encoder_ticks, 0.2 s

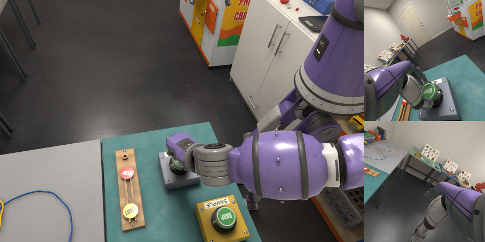R joints 94 49 -66 132 -117 100 -105, 400 -126 341, 0 0 -100, 100 0 0, 96, tips 15 -12 123, 21 106 124, 4 106 125, -13 107 122. L joints 74 65 -89 76 134 -42 -75, 473 319 91, 7 -12 -99, -54 83 -14, 45, tips 16 -16 124, 24 -76 125, 6 -75 125, -10 -42 56. Torso joints 533. Camera 504 661 649, -4 -65 -76, -100 -1 7
3114,2605,1295,3544,720,3182,848,96,15,-12,123,21,106,124,4,106,125,-13,107,122,2887,2792,1031,2917,3571,1573,1191,45,16,-16,124,24,-76,125,6,-75,125,-10,-42,56,533

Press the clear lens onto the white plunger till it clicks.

3114,2605,1294,3544,720,3182,848,96,15,-12,123,21,106,124,4,106,125,-13,107,122,2888,2788,1031,2916,3568,1575,1195,30,17,-38,120,23,-65,123,6,-64,122,-10,-41,56,533
